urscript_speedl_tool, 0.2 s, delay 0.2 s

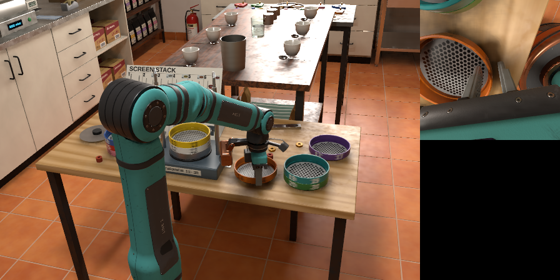R 115 848 1209, 0 100 0, 2 0 -100, 30. Base. Camera 876, -3 49 87, 100 6 0

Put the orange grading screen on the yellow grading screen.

speedl(in_tool([0.000, 0.000, 0.000, 0.00, 0.00, 0.00]), a=5)
rq_move(255)
set_base([0.000, 0.000, 0.00])
